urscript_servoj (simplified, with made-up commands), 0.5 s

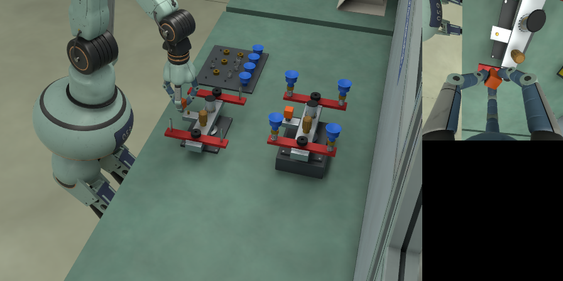R joints 20 -9 126 3 54 -4, 291 -106 162, 0 -1 -100, 95 -30 1, 20, tips 0 -16 145, 17 9 146, -17 9 146. Torso joints 230. Base. Camera 791 -1382 1230, -23 71 -66, 95 30 -1
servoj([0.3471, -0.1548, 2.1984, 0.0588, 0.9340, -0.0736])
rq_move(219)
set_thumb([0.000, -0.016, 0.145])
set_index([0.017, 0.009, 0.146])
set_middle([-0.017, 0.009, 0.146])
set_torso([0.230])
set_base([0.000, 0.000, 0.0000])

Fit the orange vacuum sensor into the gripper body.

servoj([0.1253, -0.1461, 2.3122, 0.0285, 0.8069, -0.1127])
rq_move(245)
set_thumb([0.000, 0.001, 0.135])
set_index([-0.010, -0.004, 0.129])
set_middle([0.010, -0.004, 0.129])
